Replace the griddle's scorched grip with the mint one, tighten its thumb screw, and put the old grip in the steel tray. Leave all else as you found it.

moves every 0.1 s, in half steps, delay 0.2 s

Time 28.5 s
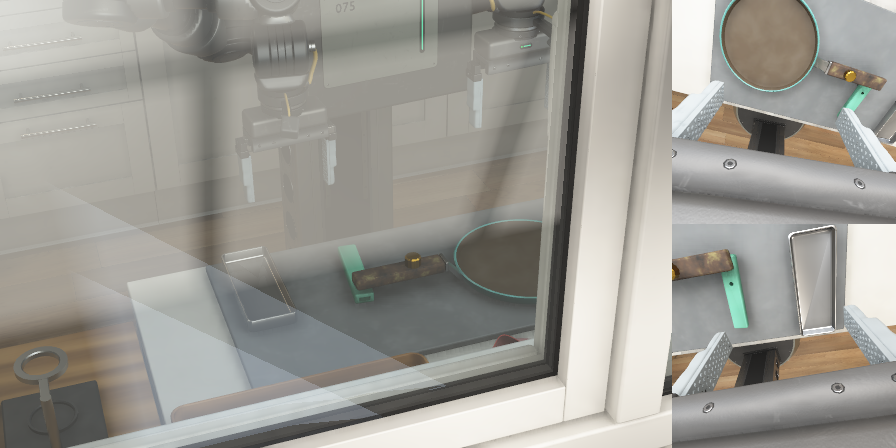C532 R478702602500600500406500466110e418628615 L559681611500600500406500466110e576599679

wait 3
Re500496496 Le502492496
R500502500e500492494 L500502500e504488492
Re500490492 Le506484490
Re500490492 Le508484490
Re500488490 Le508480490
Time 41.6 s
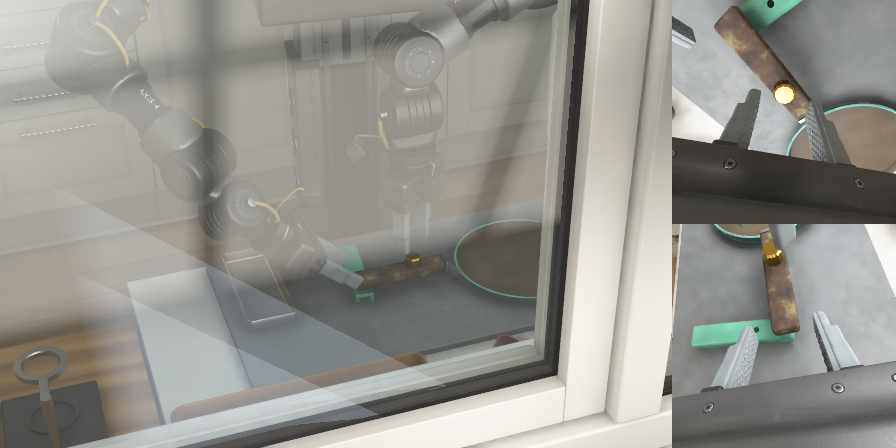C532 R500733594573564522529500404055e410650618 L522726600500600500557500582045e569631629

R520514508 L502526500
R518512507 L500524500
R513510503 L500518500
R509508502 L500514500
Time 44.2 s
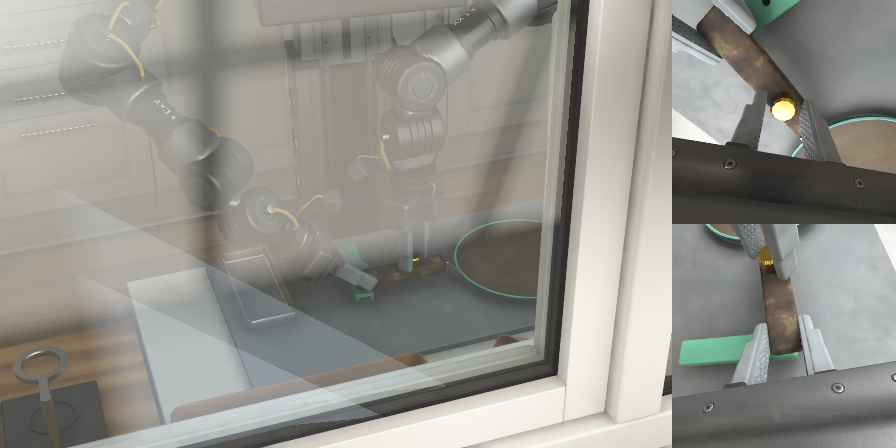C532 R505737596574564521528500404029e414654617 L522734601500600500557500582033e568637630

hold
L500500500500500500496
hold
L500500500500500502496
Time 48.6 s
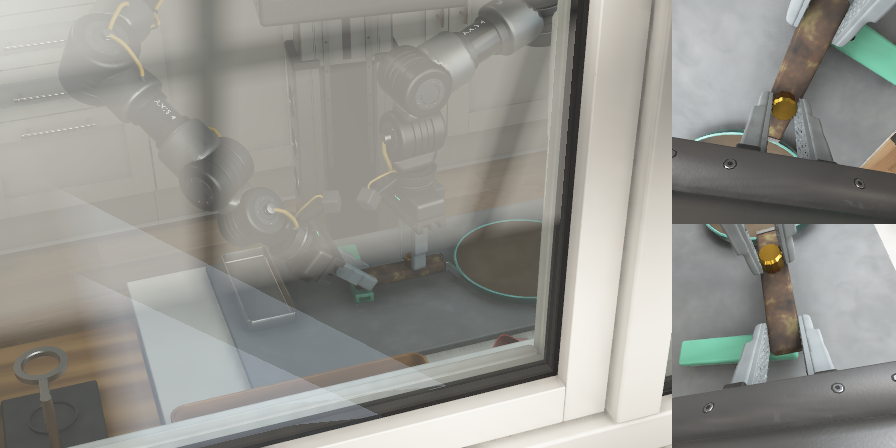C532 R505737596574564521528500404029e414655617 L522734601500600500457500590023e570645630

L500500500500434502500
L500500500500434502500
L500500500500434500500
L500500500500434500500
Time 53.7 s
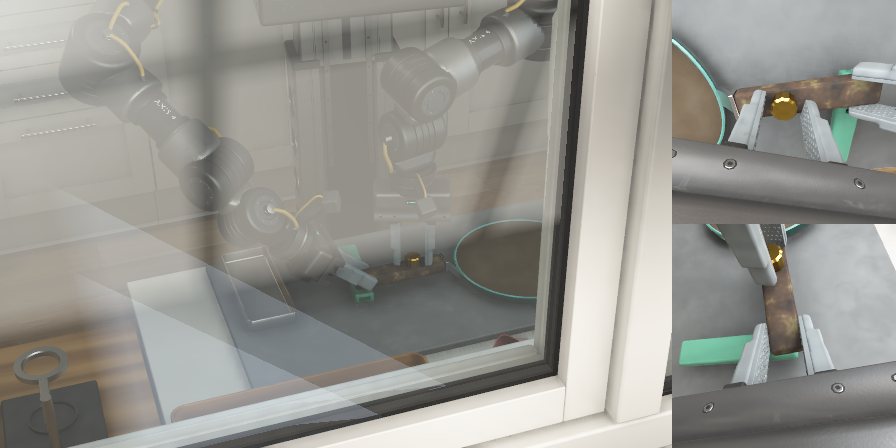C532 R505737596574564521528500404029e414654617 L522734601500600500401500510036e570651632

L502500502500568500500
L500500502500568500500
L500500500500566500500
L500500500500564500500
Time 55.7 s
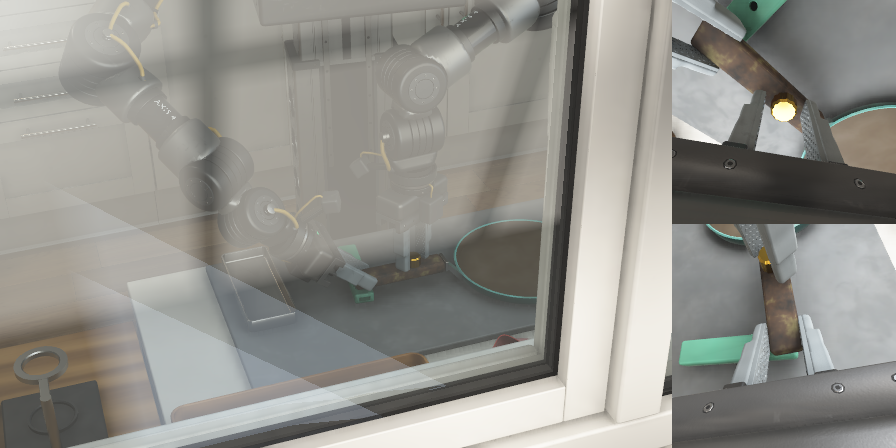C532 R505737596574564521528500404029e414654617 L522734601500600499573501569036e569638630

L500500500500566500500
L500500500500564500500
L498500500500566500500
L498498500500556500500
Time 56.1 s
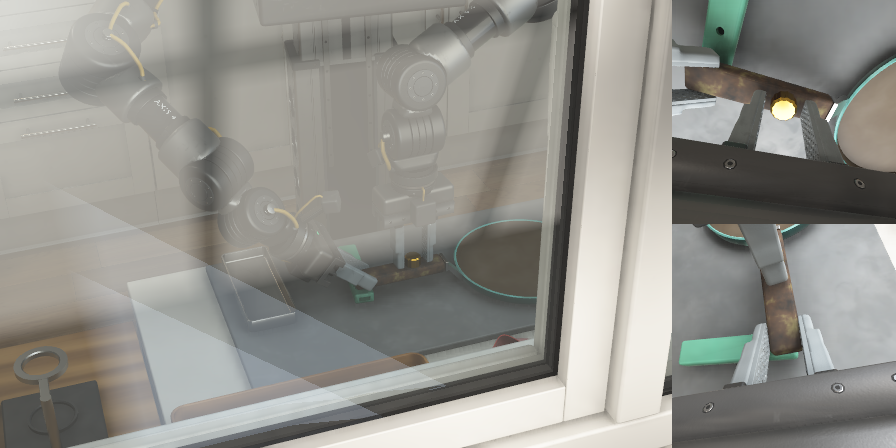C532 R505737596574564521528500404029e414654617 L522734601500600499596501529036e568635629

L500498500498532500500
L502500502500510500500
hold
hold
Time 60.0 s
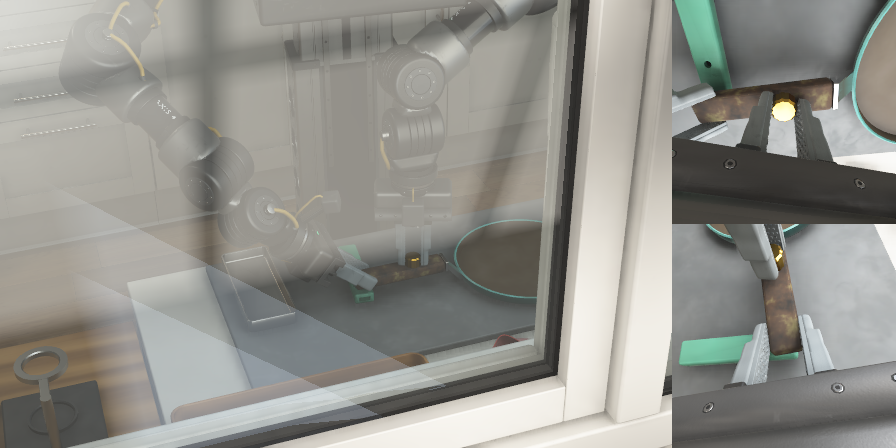C532 R505737596574564521528500404029e414654617 L522734601500600499600500492023e567633629

L500498500500416502500
L500498500500414502500
L500498500500414502500
L500498500500416500500
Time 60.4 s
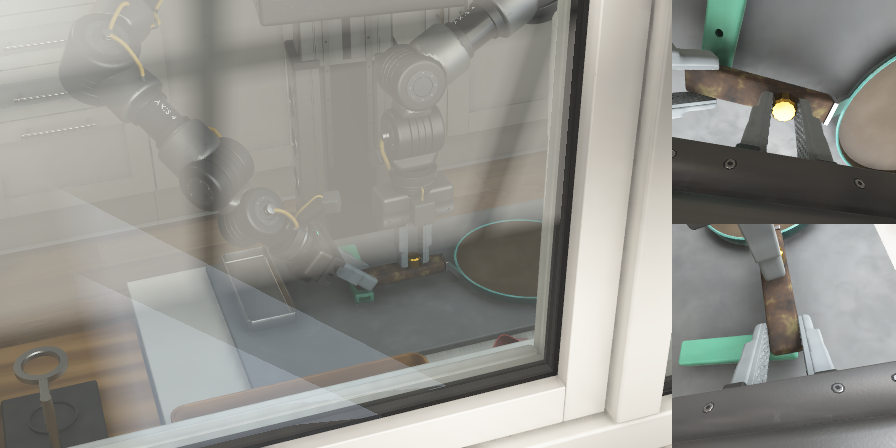C532 R505737596574564521528500404029e414654617 L522734601500600499592500539023e568636629

L500498500500416500500
L500498500500414502500
L500498500500414502500
L500498500500416500500
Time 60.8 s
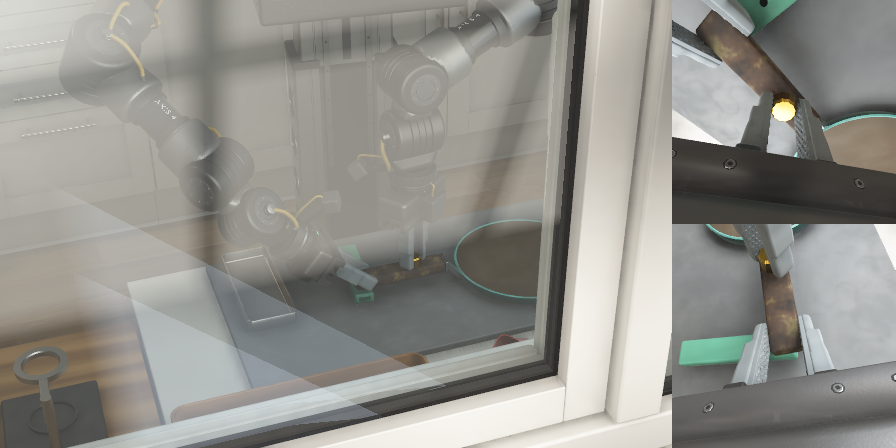C532 R505737596574564521528500404029e414654617 L522734601500600499554500584023e569641630

L500498500500416500500
L500498500500416500500
L500498502500416500500
L500498502500416500500
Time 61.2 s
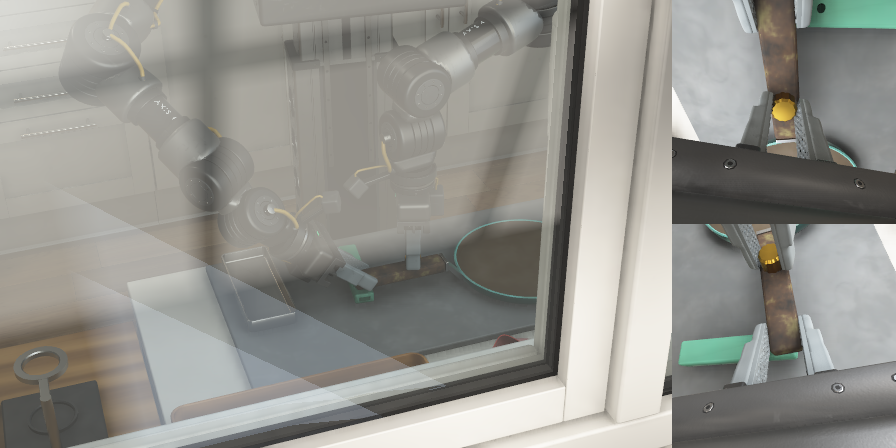C532 R505737596574564521528500404029e414654617 L522734601500600500497500600023e570646631

L500498500500414500500
L500498500500414500500
L500498502500416500500
L502498502498414500500
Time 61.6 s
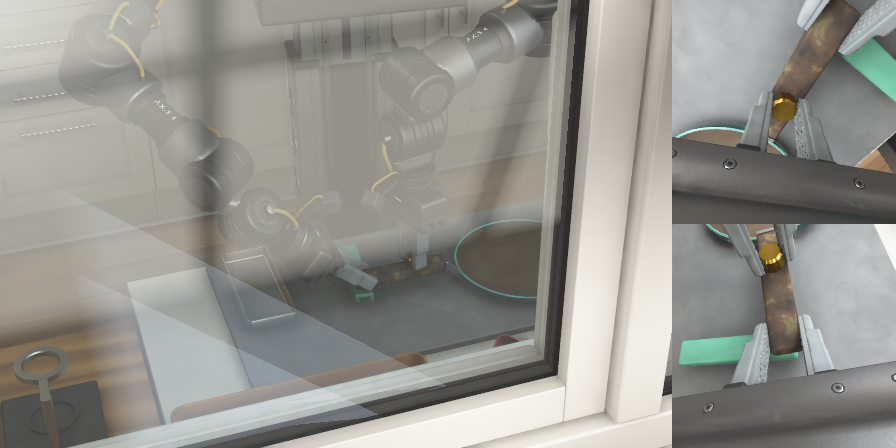C532 R505737596574564521528500404029e414654617 L522734601501600500441500581023e570650631

L502498502498414500500
L502498500500414502500
L502500500500426502500
L502500500500458500500
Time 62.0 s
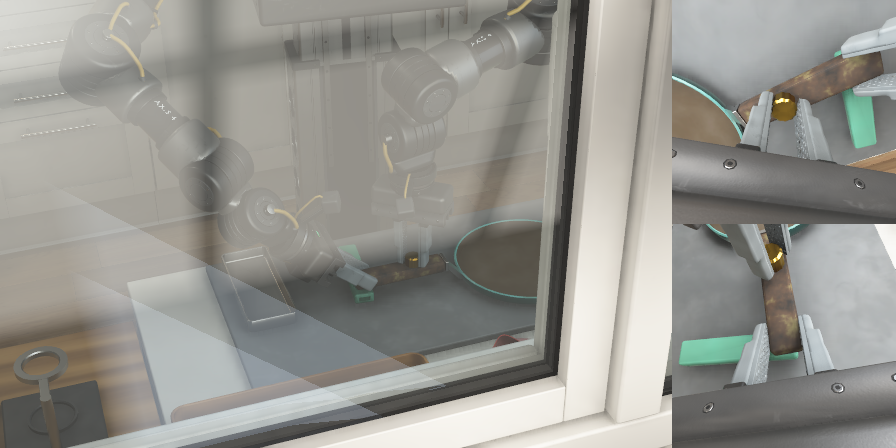C532 R505737596574564521528500404029e414654617 L522734601500600500406501534023e570653632

L500500500500486500500
hold
hold
hold
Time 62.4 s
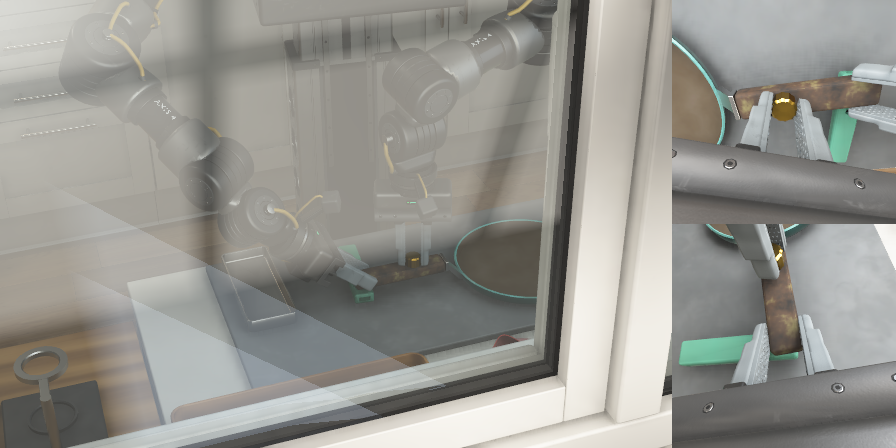C532 R505737596574564521528500404029e414654617 L522734601500600500400500508023e570653632

hold
L502498500
Le502488498
L500500500e500500500
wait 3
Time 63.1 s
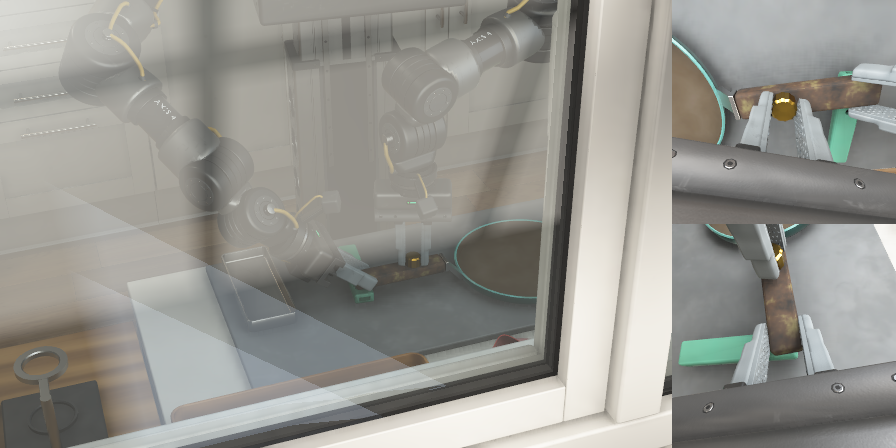C532 R505737596574564521528500404029e414654617 L522734600500600500400500508023e570652632

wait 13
L500500500500500500514
L500500500500500500513
hold
hold
hold
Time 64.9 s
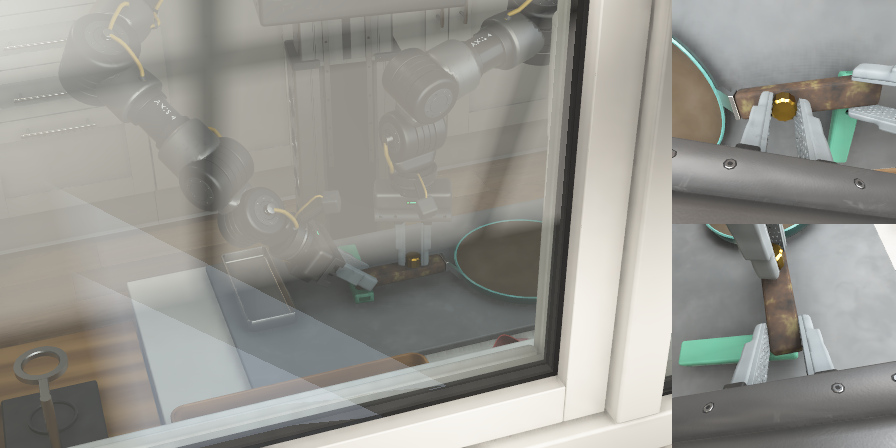C532 R505737596574564521528500404029e414654617 L522734601500600500400500508024e570653632

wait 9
L500500500500508500500
L500500502500530500500
L500498502500554500500
L500498502500566500500
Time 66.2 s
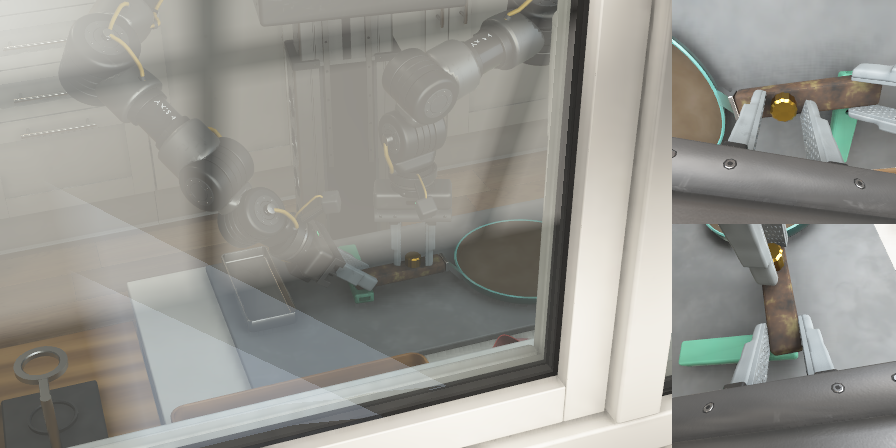C532 R505737596574564521528500404029e414654617 L522734600500600500400500510036e570653632

L500500500500566500500
L502500500500566500500
L500498500500566500500
L500500500500566500500
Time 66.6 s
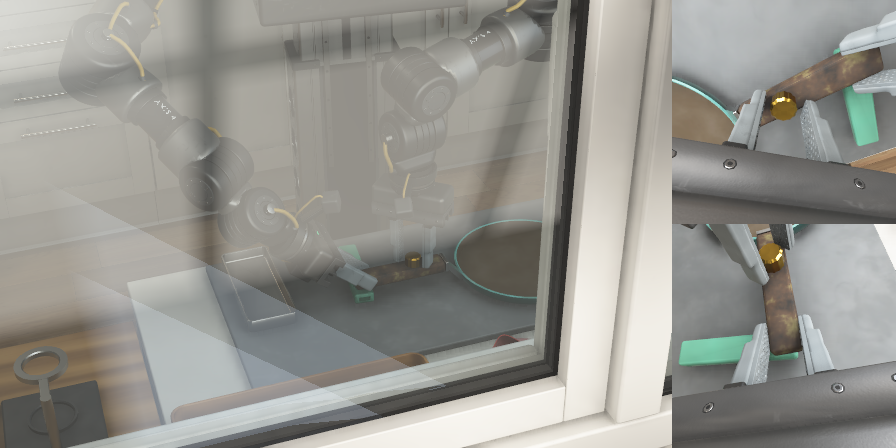C532 R505737596574564521528500404029e414654617 L522734601500600500413500549036e571651632

L500500500500564500500
L500500500500566500500
L500498500500566500500
L500500502500566500500
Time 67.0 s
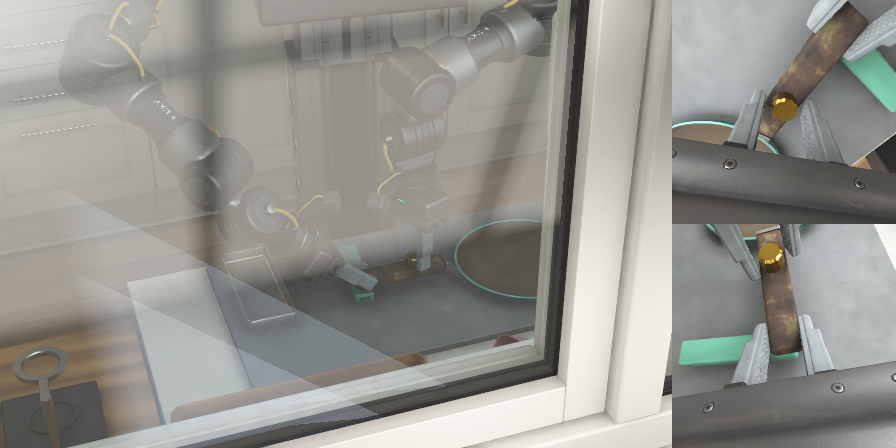C532 R505737596574564521528500404029e414654617 L522734601500600500444500583036e571649631

L498500502498566500500
L500500502498564500500
L500498500500566500500
L502500500500566498500
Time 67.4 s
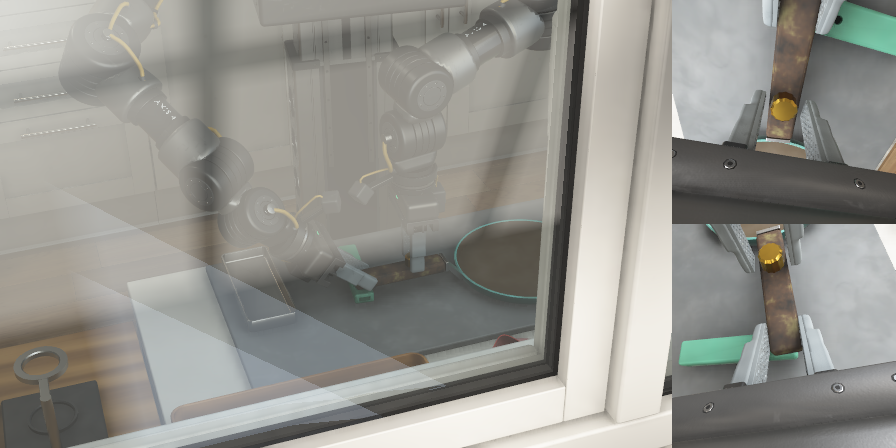C532 R505737596574564521528500404029e414654617 L522734601500600499487501599036e571647631

L500500500500566500500
L498500500500566500500
L500498500500566500500
L498498500500566500500
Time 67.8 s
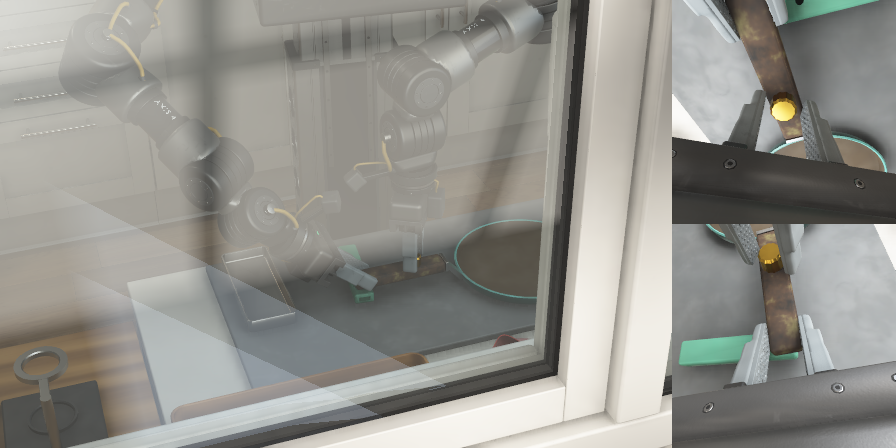C532 R505737596574564521528500404029e414654617 L522734601500600499533501594036e570644630

L502500500500566500500
L500500500500566500500
L500500500500566500500
L498500502500566500500
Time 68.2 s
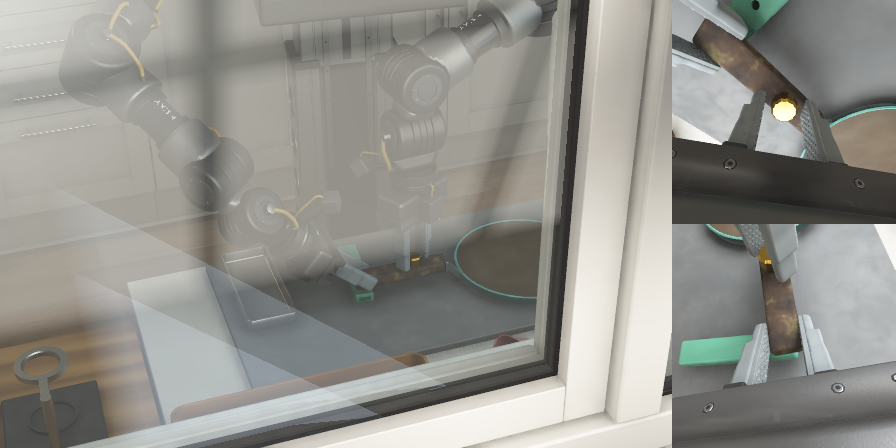C532 R505737596574564521528500404029e414654617 L522734601500600499572501570036e570641630

L500498500498566500500
L500498500498566500500
L502500500500566500500
L502500500500558500500
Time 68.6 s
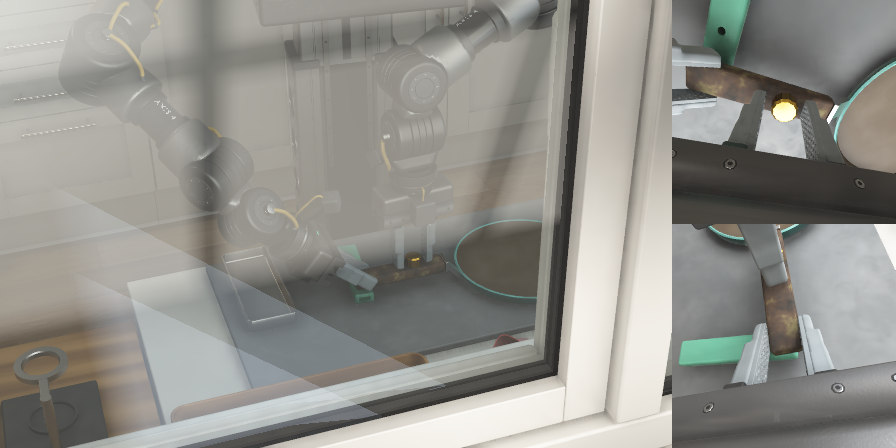C532 R505737596574564521528500404029e414654617 L522734601500600499595501530036e569638630

L500500500500534500500
hold
hold
hold
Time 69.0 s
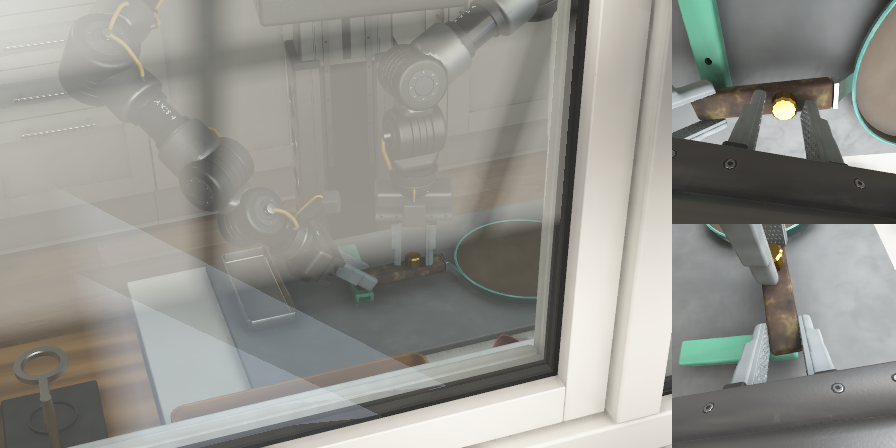C532 R505737596574564521528500404029e414654617 L522734601499600499600501492036e568635629

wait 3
L502500502500500500496
hold
L500498500
L500498500500500500496
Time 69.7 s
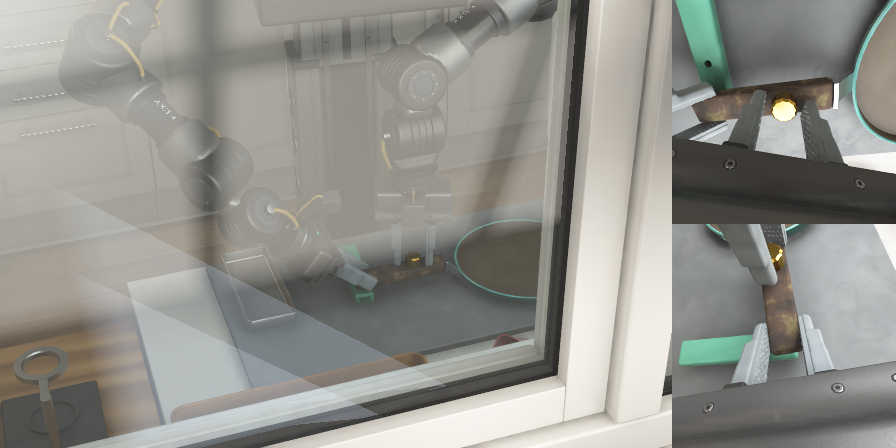C532 R505737596574564521528500404029e414654617 L522734601499600499600501492036e568635629

hold
L500500500500500500496
hold
L500500500500500500496
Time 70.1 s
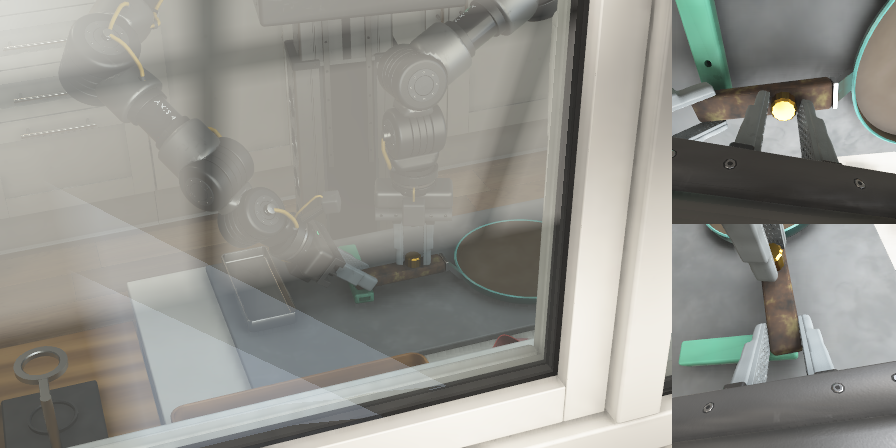C532 R505737596574564521528500404029e414654617 L522734601499600499600501492025e568635629

hold
L500500502500500500496
hold
hold
hold
L500500500
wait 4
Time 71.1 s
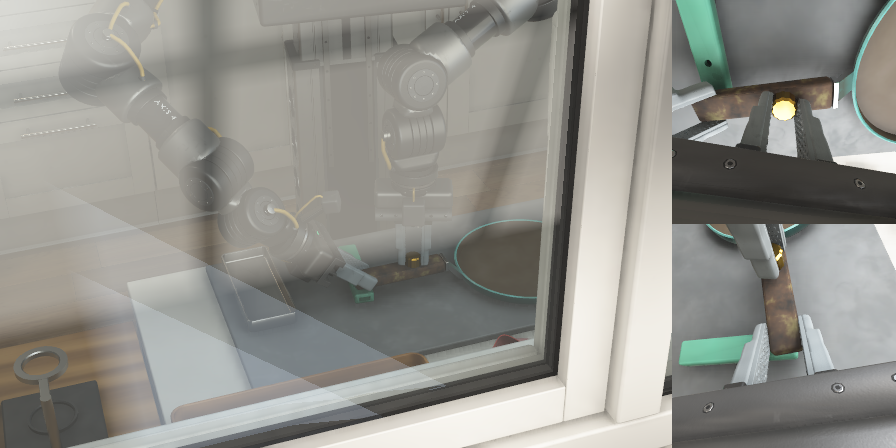C532 R505737596574564521528500404029e414654617 L522734601499600499600501492023e568635629

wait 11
L500500500500494500500
L500500500500472500500
L500500500500450500500
L500500500500440500500
L500500500500440500500
L500500500500440500500
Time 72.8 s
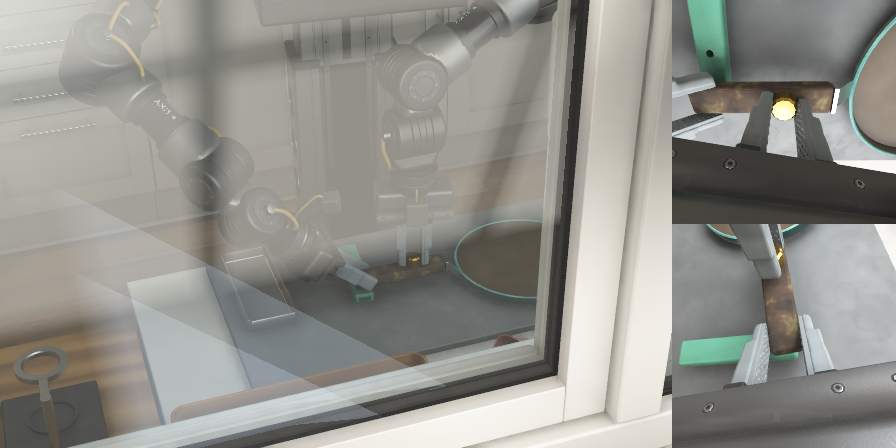C532 R505737596574564521528500404029e414654617 L522734601499600499600501510023e569637630

L500500500500440500500
L500500500500438500500
L500500500500438500500
L500500500500446500500
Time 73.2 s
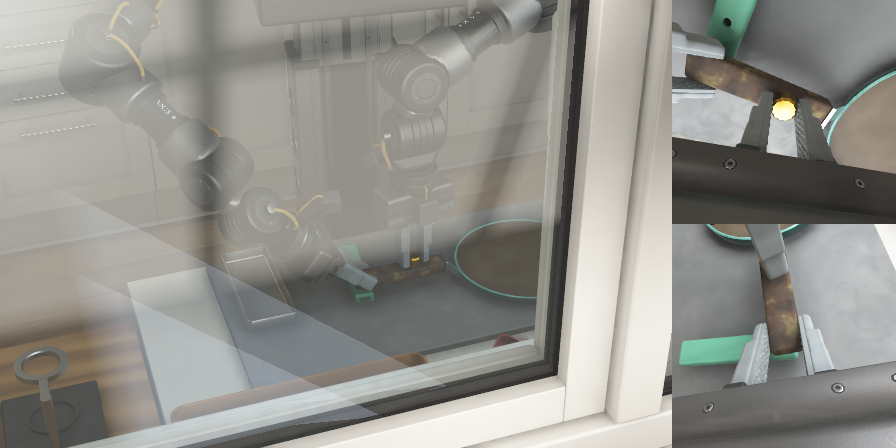C532 R505737596574564521528500404029e414654617 L522734601500600499587501550023e570640630

L500500500500468500500
hold
hold
hold
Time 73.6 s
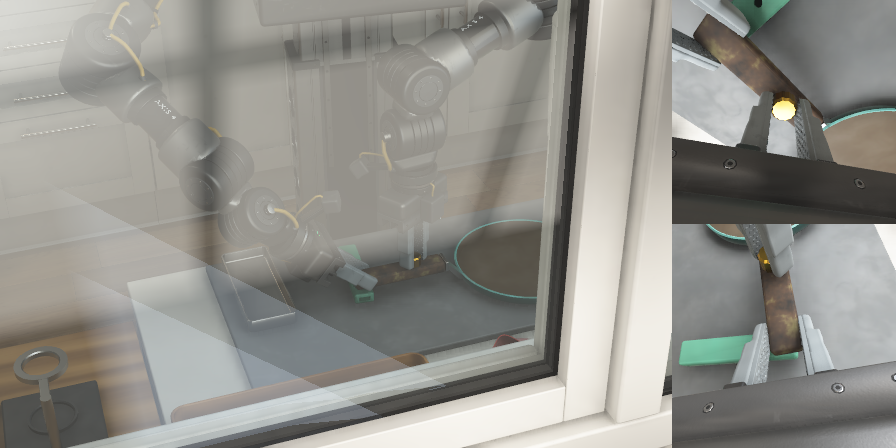C532 R505737596574564521528500404029e414654617 L522734601500600499564501577023e570643630

hold
L500498500
Le498490498
hold
L500496500
Le498488498
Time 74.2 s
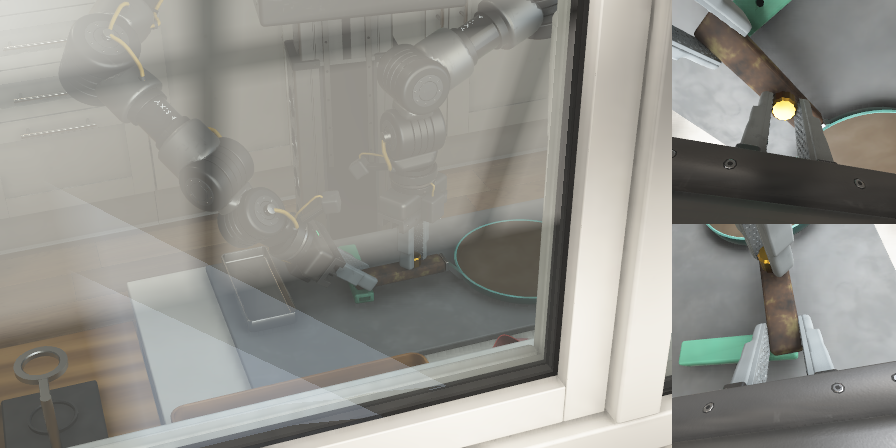C532 R505737596574564521528500404029e414655617 L522734601500600499564501577023e570642630

L500500500e500500500
hold
hold
hold
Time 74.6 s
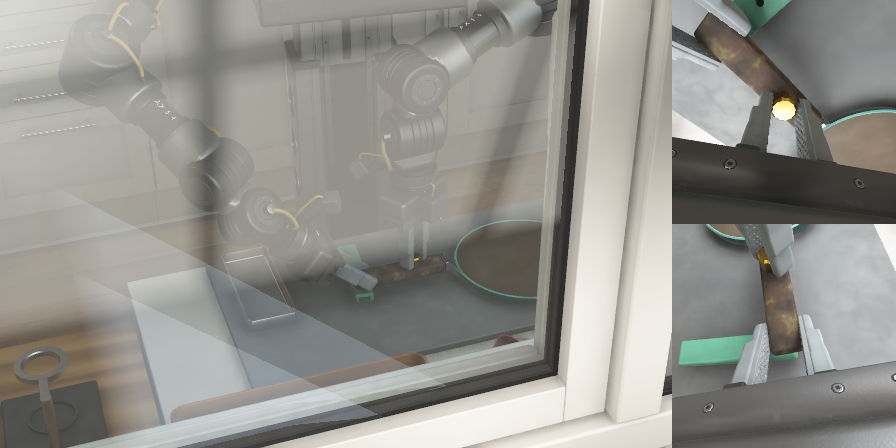C532 R505737596574564521528500404029e414655617 L522734601500600499564501577023e570641630

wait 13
L500500500500500500515
L500500500500500500513
hold
hold
hold
hold
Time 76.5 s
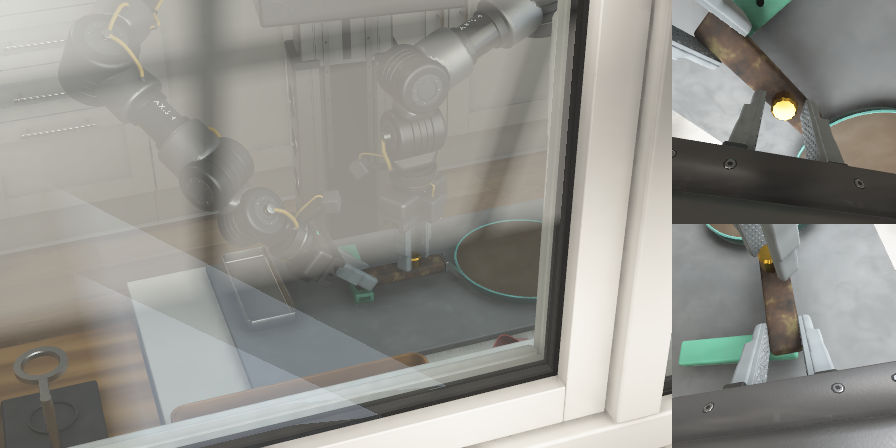C532 R505737596574564521528500404029e414655617 L522734601500600499564501577036e570642630

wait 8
L500500500500500500497
hold
hold
L500498502500500500497
hold
L500500500500500500497
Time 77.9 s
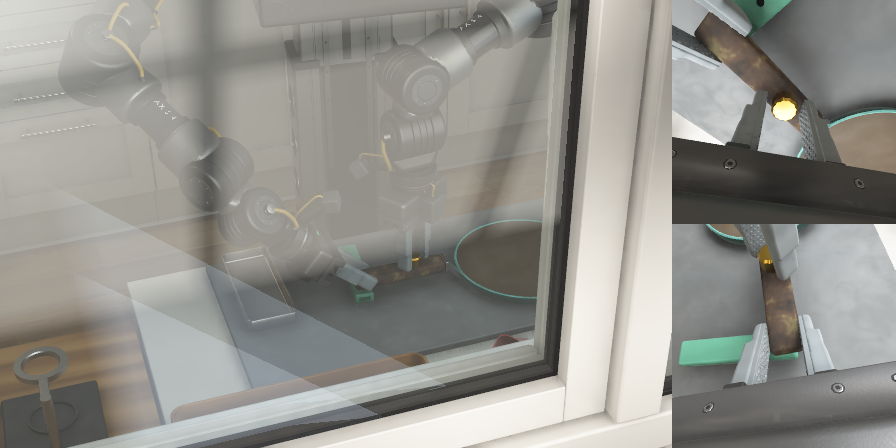C532 R505737596574564521528500404029e414655617 L522734601500600499564501577030e570642630

L500500500
L500500500500500500497
hold
L500500500500500500497
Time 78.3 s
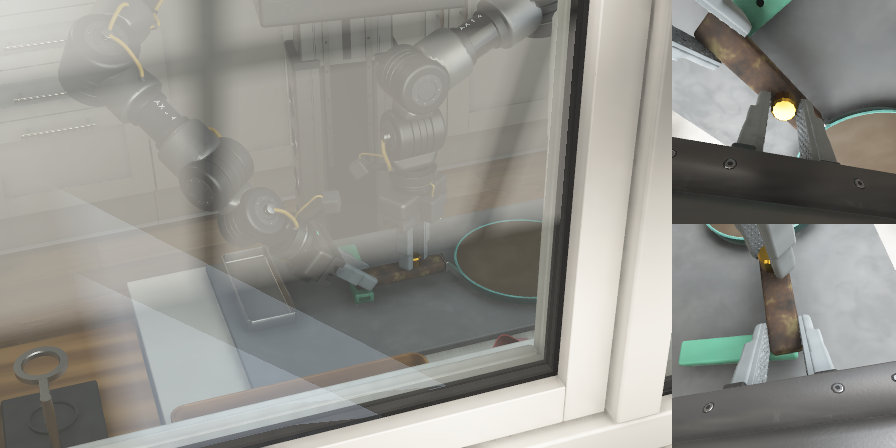C532 R505737596574564521528500404029e414655617 L522734601500600499564500577024e570642630

hold
L500500500500500500497
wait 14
L500500500500496500500
L500500500500486500500
L500500500500474500500
L500500500500468500500
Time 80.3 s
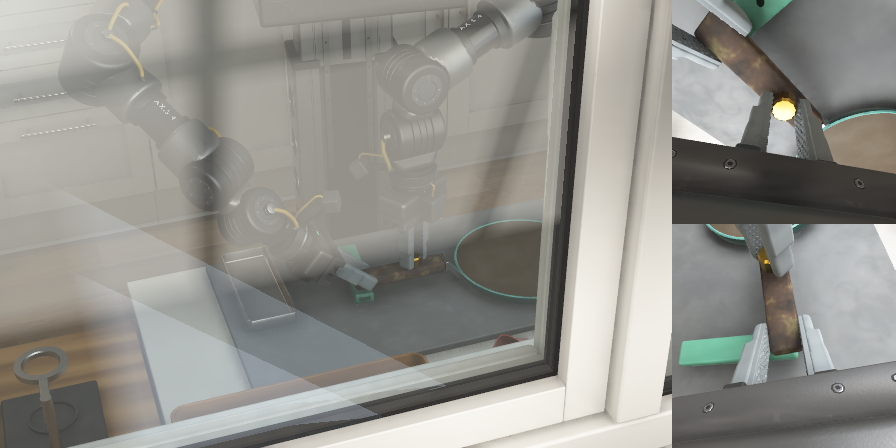C532 R505737596574564521528500404029e414655617 L522734601500600499562500578023e570642630

L500500500500466500500
L500500500500466500500
L500500500500468500500
L500500500500468500500
